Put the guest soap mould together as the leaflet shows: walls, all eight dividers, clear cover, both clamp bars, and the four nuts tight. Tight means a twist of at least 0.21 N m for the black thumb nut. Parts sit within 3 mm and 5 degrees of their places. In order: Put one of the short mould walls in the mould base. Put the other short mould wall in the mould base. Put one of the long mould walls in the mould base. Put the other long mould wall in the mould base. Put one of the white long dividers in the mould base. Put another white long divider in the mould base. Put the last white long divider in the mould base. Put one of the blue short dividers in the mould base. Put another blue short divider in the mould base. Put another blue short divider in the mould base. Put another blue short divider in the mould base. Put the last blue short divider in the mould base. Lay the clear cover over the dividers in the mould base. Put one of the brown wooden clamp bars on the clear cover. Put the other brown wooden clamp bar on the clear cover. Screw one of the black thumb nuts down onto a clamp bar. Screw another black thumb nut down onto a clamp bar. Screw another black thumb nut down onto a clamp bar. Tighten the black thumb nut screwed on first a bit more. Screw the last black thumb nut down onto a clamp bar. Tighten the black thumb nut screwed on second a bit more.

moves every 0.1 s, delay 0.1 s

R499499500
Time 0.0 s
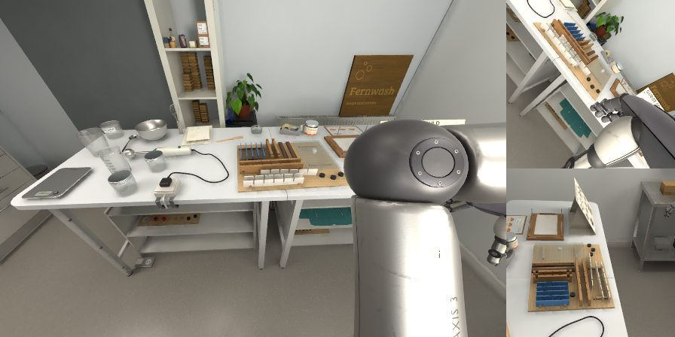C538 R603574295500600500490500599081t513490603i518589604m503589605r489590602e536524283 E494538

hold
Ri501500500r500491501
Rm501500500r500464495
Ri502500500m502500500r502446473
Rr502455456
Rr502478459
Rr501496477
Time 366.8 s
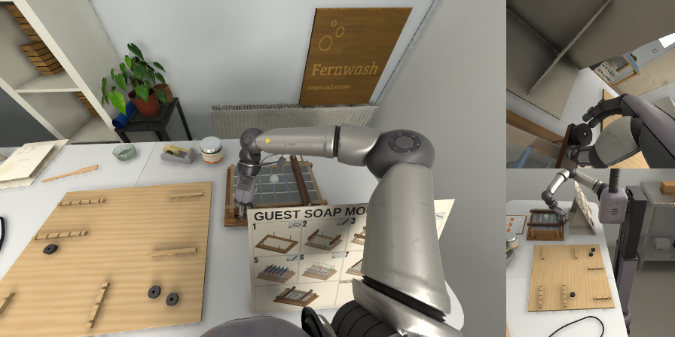C548 R497614312499600500483499401037t513515605i520563605m506564605r491534553e560550302 E494549

R499499499500439500500
R499499499501439500500
R499500499501439499500e470487498
R499499499501438499500e471474491
R499499498500438499500e472464485
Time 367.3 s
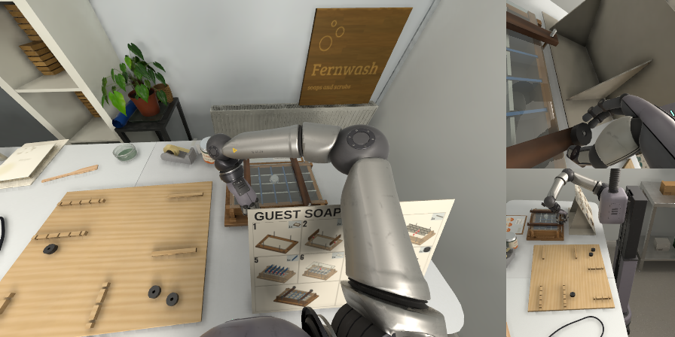C548 R497614312499600499567500426036t513515605i520563606m506563605r492534555e545549305 E494549

R499499498500440500500
R500499498500448500500
R501499499500460500500
R500499500500476500500
hold
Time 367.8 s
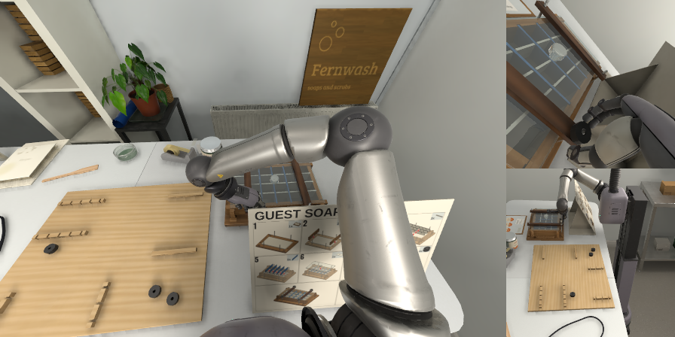C548 R497614312500600500600500494036t513515605i520563605m506563605r492534555e539539300 E494549

hold
hold
R500500499
R500500499500500500500t500505500i500495500m500496500
Rm500495500
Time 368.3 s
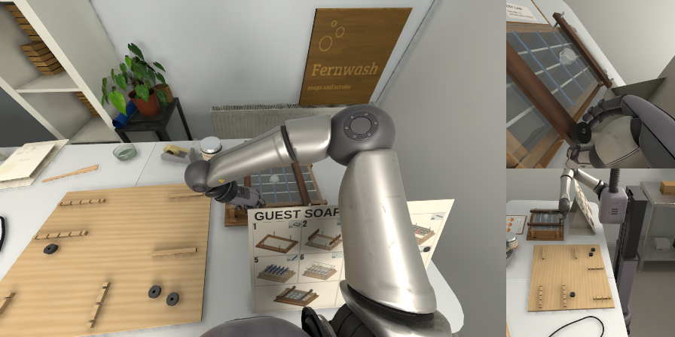C548 R497614312500600500600500509036t513515605i520563606m506563605r492534555e539538300 E494549

Rt500505500i500494500m500495500
Rt499505500i500494500m500495500
R500500500t499505500i500494500m500495500
Rt500505500i500499500m500495500
Rt500500499m500497500
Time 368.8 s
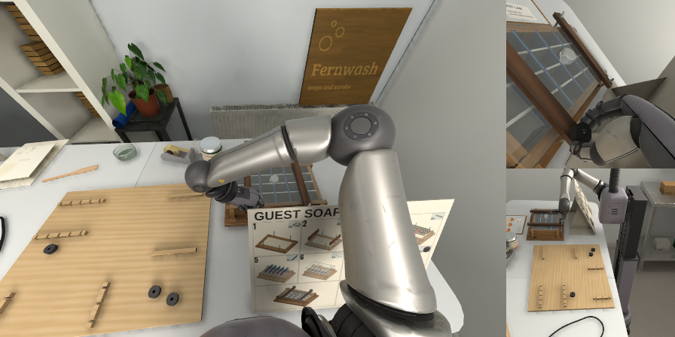C548 R497614312500600500600500509024t513521605i520557606m506557605r492534555e539538300 E494549

R499500499t501512497i499493498m499495498r500500499
Rt502523492i498487496m499491496r500500497
Rt502524492m499490495
R499499499500501500500i499488496
R500499499500507500500r500500498
R500499499500516500500r500500498
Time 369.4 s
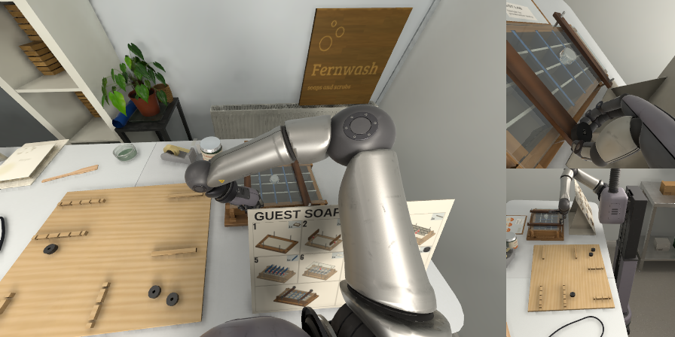C548 R497614312500600499600500508020t512522604i520555605m505555605r492534552e539538300 E494549

R500499499500527500500r500500498
R500499499500537500500
R500499498500549500500t503523492i497488496m500490496r500500498
R500499498500558500500
R500500498500564500500
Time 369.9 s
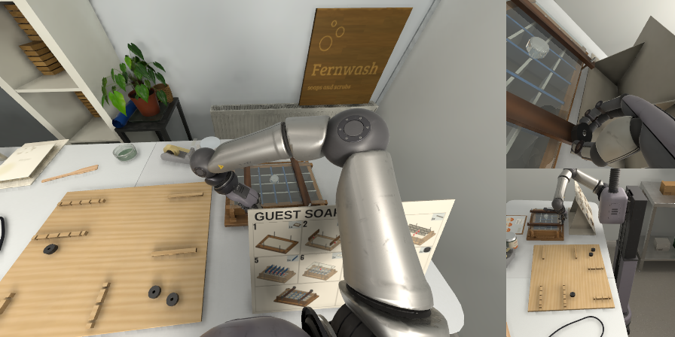C548 R497614312500600500595500468020t512522604i521554605m505555605r492534550e539540301 E494549

R500499498500566500500t504526490i498487496m500488495r500501498
R499499498500566500500t504529488i498485495m500487494
R499499498500566500500t505530487m499486494e536507499
R499499499500566500500r499501499e547514498
R500499498499566500500e556520495
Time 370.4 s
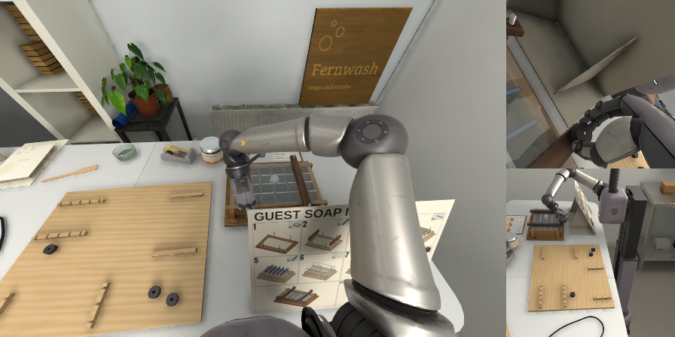C548 R497614312499600500519500402019t512523604i521554605m505555605r492535547e548543302 E494549

R500499498499566500500i497485495e558517489
R500499498499565500500e556513483
R499499498500559500500
R499499498500551500500
R499499498500540500500
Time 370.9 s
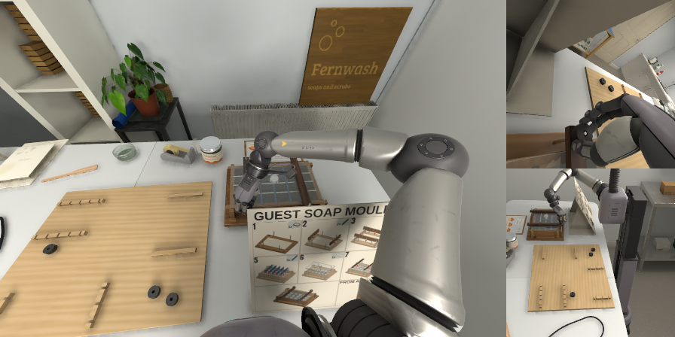C548 R497614312499600500432500427019t512523604i520554605m504555605r491536547e570548297 E494549

R499499498500529500500
R499499498500517500500
hold
hold
hold
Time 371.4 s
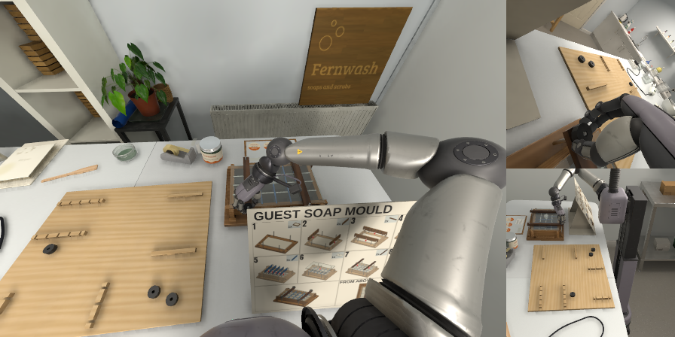C548 R497614311499600499411499454019t512523604i520554605m504555605r491536547e577546292 E494549

Rt503523492i498488496m500489496
R499499498501499500500t501508498i499496499m500496499
R499499498501493500500t500499500i500501500m500501500
R499500499501485500500t500498500i500502500m500502500
R499500499500474499500t500498500i500503500m500503500
R499500500500465499500t500497500i500504500m500504500
R498499499500454500500t501493500i500508500m500508500r500499504
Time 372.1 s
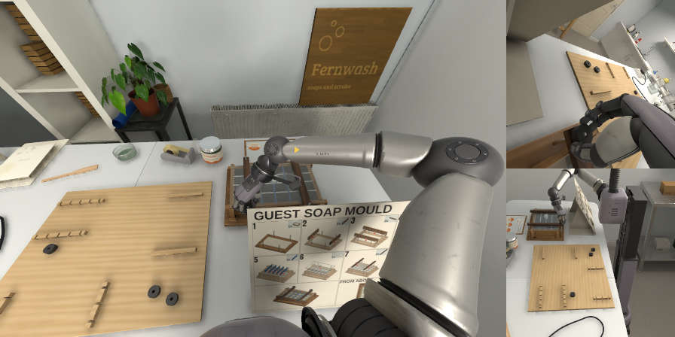C548 R497614312499600500419499442024t512520604i521556606m504557605r491536547e575547294 E494549

R498499499500446500500t501494500m501505500
R498499499500441500500t501497500r500500505
R499499500500439500500m501501500r500499505
R499499500500438500500i499500500
R499500499500438499500r501499503
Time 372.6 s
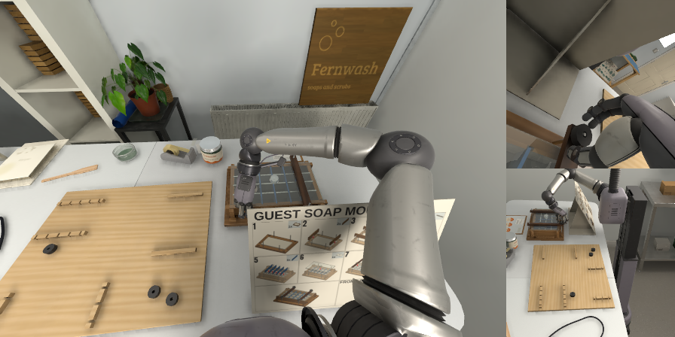C548 R497614312499600500483500402037t513514604i521564606m505563605r491535552e561550302 E494549

R499499499500438499500
R499500498500438499500
R498499499500438500500e467482497
R499499499501439500500e469468489
R499499499501439500500e474464486
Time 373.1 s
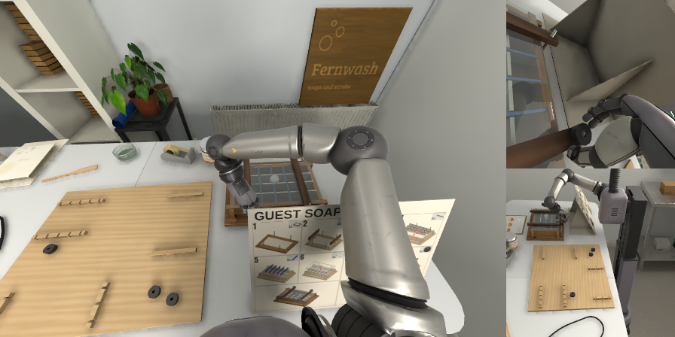C548 R497614312500600499568500427037t513515604i520563606m505564605r492534555e545549305 E494549

R500499498500440500500
R500499498500448499500
R500499499500460500500
R500500500500476500500
hold
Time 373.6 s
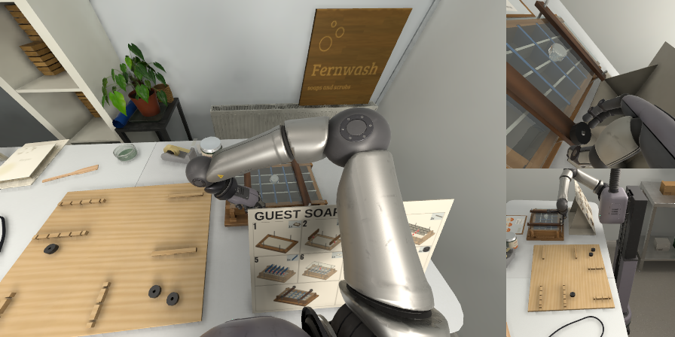C548 R497614312501600500600499499037t513515604i520563606m505564605r492534555e539539301 E494549

hold
hold
Rt500504500i500495500m500495500
Rt500505500i500494500
Rt500505500i500494500m500495500
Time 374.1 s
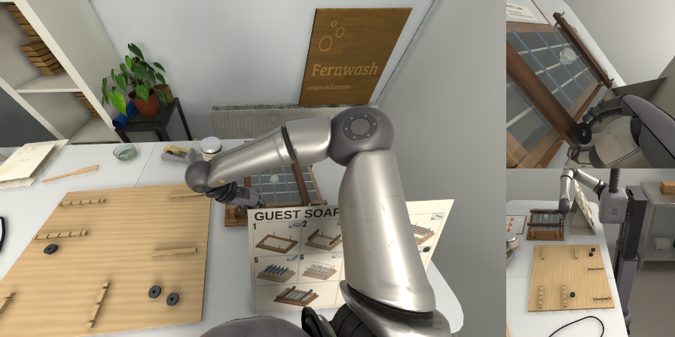C548 R497614312500600500600500509033t513516604i520561606m505562605r492534555e539539300 E494549

Rt500504500i500494500m500495500
Rt500504500i500494500m500495500
Rt500504500i500498500m500495500
Rt500502500m500494500
Rt500505499i500494499m500497499
Rt501516495i499488496m500493496r500500498
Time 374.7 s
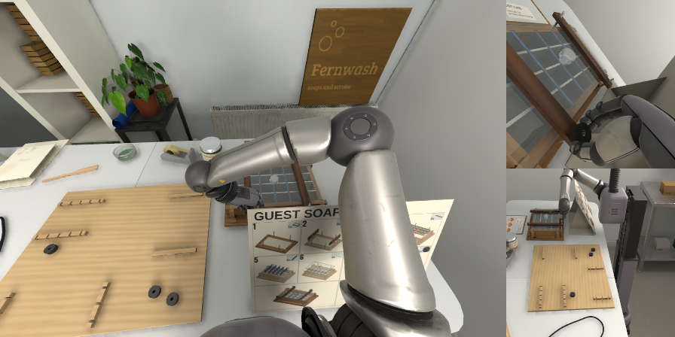C548 R497614312500600499600500509022t513521605i520556606m505555606r492534555e539539300 E494549

Rt502523492i498486495m499490494
Rm499491496r500500497
Ri498486496m499490497
Rr500500498
Rm500490496r500500498
R499500499500501500500
R499500499500507500500r500500498
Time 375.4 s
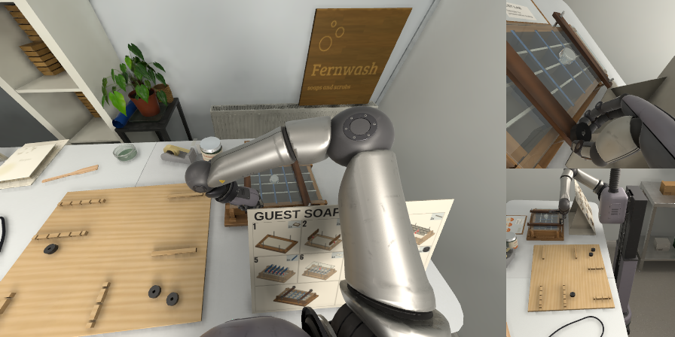C548 R497614312500600500600500509019t513523604i521555606m505553605r492534551e539539300 E494549

R499500499500515500500
R499500500500527500500i497486495m500491496r500500498
R499500499500537500500
R499500499500549500500
R499500499500558500500t504522493r499501499
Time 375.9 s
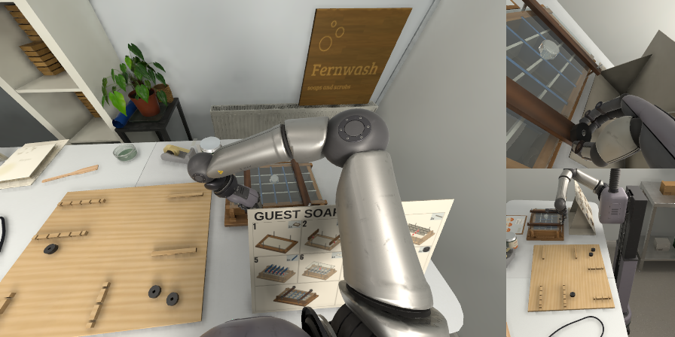C548 R497614312500600500597500476019t512523604i520554606m505553605r492534549e539540301 E494549

R499500499500564500500
R499499499500566500500t505525491i498485495m500490495
R500499499500566500500t505528489i497483494m500488495r500501499
R500500500500566500500t506531487i497482493m499487494e537507498
R500500500500566500500t505528489i497484494m499489495r500501499e548513497
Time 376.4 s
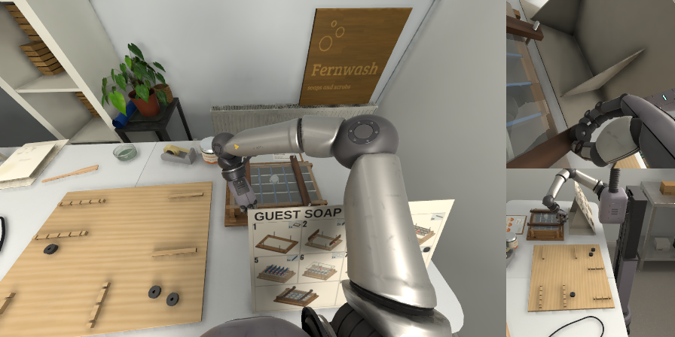C548 R497614312500600500537500407018t511522604i520554606m506553605r491535547e545543302 E494549

R501500499500566500500t506530487i497482493m499487494e555517494
R501500499500566500500r500501500e558516489
R501500499500565500500
R500500499500559500500t507530487
R501500498500551501500
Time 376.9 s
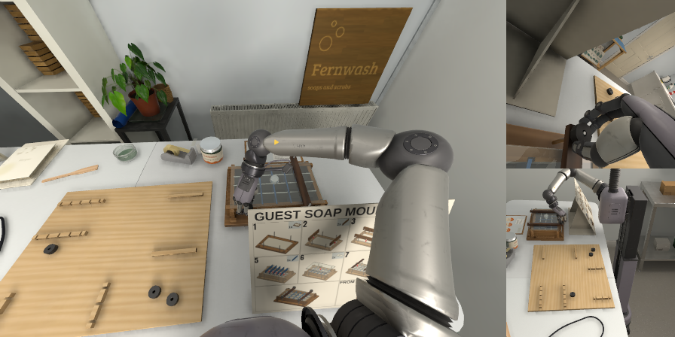C548 R497614312500600500444500417018t511523604i521554606m504553605r491536547e566548299 E494549

R500499498500539501500
R500499498500529500500
R500499498500517500500
hold
hold
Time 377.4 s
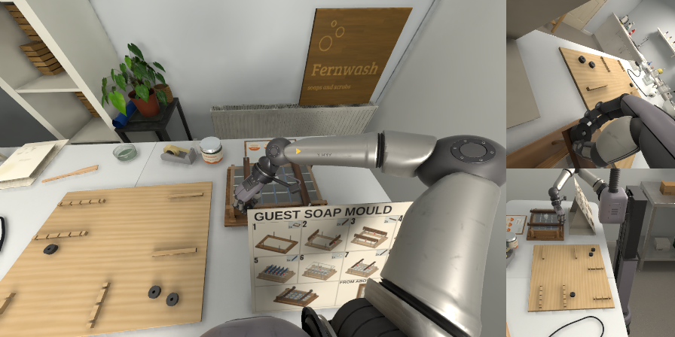C548 R497614312499600499411499454018t511523604i521554606m504553605r491536547e577545292 E494549

Rt508530487
hold
Rt506523492i497486495m500490496
Rt502508498i499495499m500497499
R500500497501498499500t499499500i500501500m500501500
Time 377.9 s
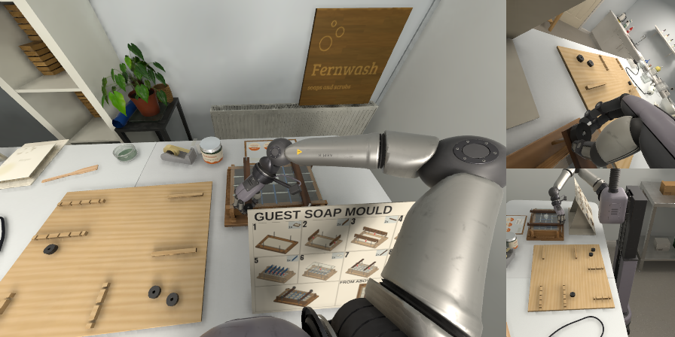C548 R497614312499600499411499455018t512523604i521554606m504553605r491536547e577545291 E494549

R500500497501492499500t499498500i500502500m500502500
R500500498501484499500t500497500i500503500m500503500
R500500498501473500500t500496500i500504500m500504500
R499500499501464500500t501492500i500508500m501509500r500499504
R499500499500454500500t501495500i500507499m501510499r500498505
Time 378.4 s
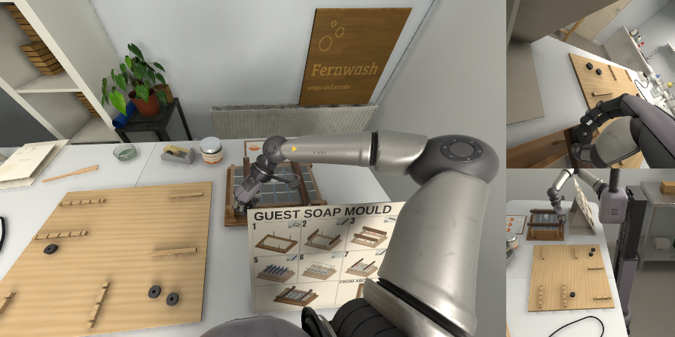C548 R497614312499600500421499438027t511518604i521559606m504558605r491536547e575546294 E494549

R499499499500446500500i499504499m501506499r500498505
R498499499500440500500t501500500m501501500r500499505
R498499499500438500500r500499504
R498499499500438499500
R499499499500438499500
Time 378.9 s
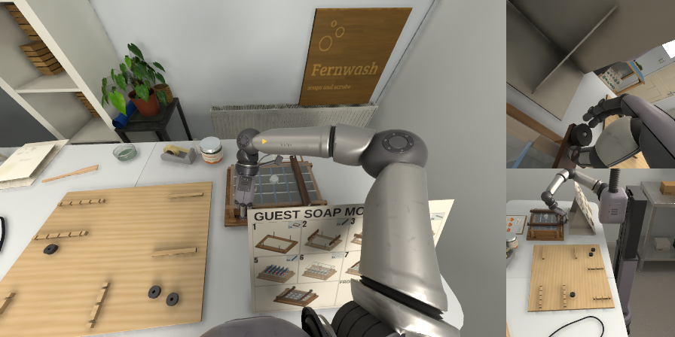C548 R497614312499600500492499400037t512515604i520564605m506564605r491534555e560550302 E494549

R499499499501439500500
R499499499500439500500
R499499499500438500500e470486497
R499499499500438500500e471475491
R499499499501438500500e474465485
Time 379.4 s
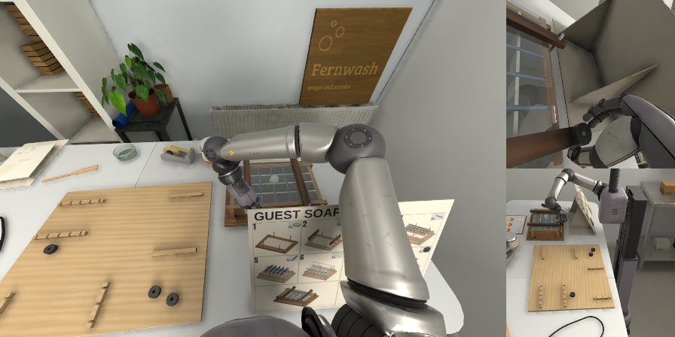C548 R497614312499600499574500433037t512515604i520564605m506564605r491534555e545549305 E494549

R500499499501440500500
R500499499500449499500
R500499499500460499500
R499500499500476500500
R499500499
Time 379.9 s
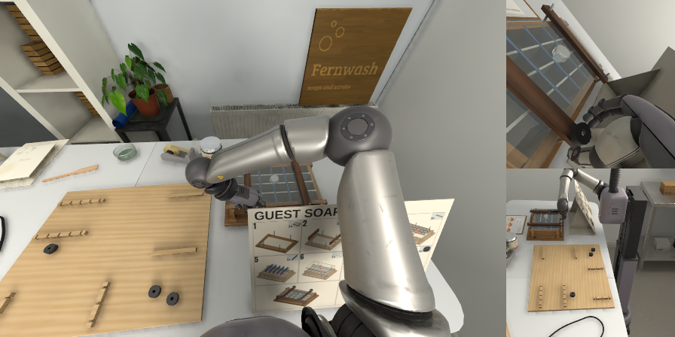C548 R497614312501600499600499503037t512515604i520564605m506564605r491534555e538539300 E494549

R499500499500497500500
hold
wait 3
Rt500505500i500495500m500495500
hold
Rm500495500
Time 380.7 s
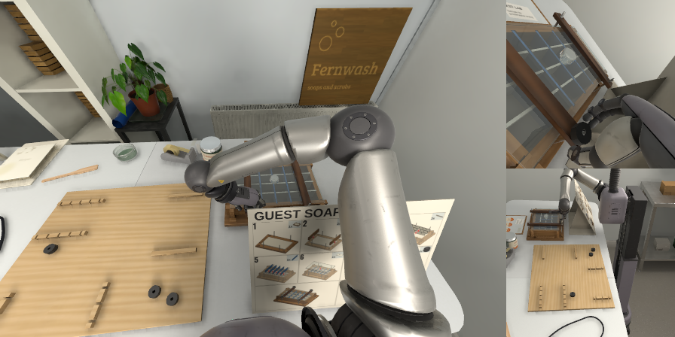C548 R497614312501600500600500509035t512515604i520563605m506563605r491534555e539538300 E494549

Rt500504500i500495500m500495500
Rt500504500i500496500m500495500
Rt500504500i500495500m500495500
Rt500502500i500501500m499500500
Rt501510498i499495499m499495498r500500499
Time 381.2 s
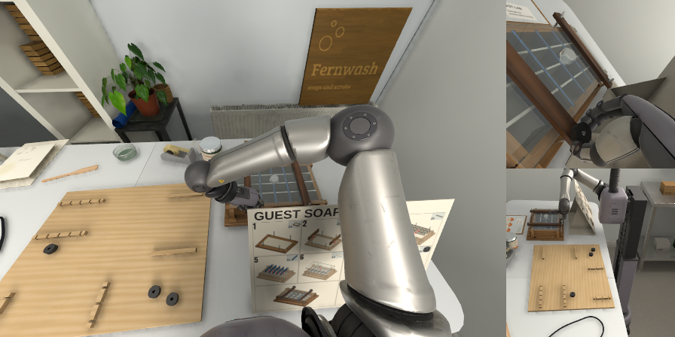C548 R497614312501600500600500509024t512521604i520557605m506557606r491534555e539538300 E494549

Rt502522493i499489497m499489496r500500498
Rt503530488i498484495m500485493
Rt503528488m500485493r500500497
Rt503529488i498484495m499484493
Rm499484493r500500498
Rr500500498
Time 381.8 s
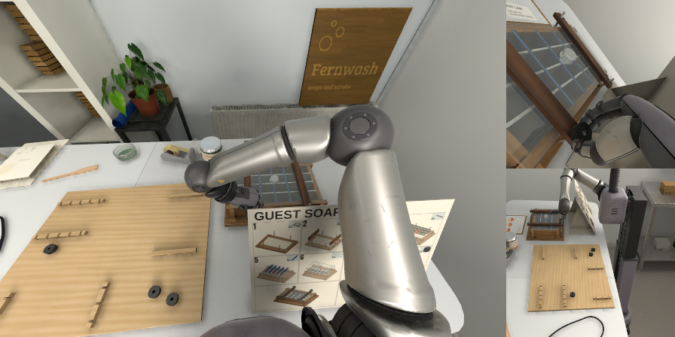C548 R497614312501600500600500509019t513524604i520555605m505555605r491534552e539538300 E494549

R500499500500504500500r500500498
R500499500500511500500
R500499500500521500500r500501498
R499500499500532500500
R500500499500543500500
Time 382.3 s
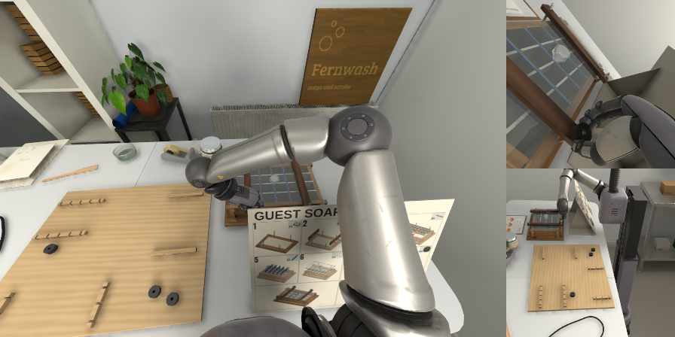C548 R497614312500600499600500494019t512523604i521554605m506555605r491534549e539539300 E494549

R500500499500554500500t504530487r500501498
R500500499500561500500
R500500499500565500500
R500500499500566500500
R500500499500566500500
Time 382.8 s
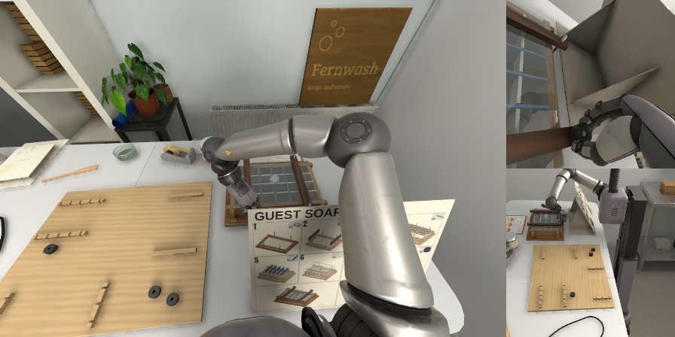C548 R497614312500600500563500422019t512523604i521554605m506555605r491535547e541542302 E494549

R499500499500566500500e544510498
R500500499500566500500e553518497
R500500499500567500500e559521493
R500500499499567500500e558514485
R499499498500563500500t506530487r500501500e552509481
